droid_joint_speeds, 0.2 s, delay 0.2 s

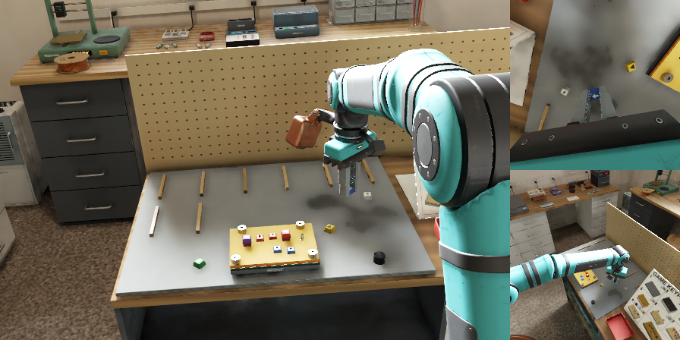R joints 21 20 90 0 70 -37, 790 -273 811, 0 1 -100, -29 96 1, 17. Base. Camera -30 287 1412, 81 -34 -49, -42 -91 -6

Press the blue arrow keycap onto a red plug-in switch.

[-0.09, -0.05, 0.07, 0.00, -0.02, 0.76, 0.90, 0.000, 0.000, 0.00]
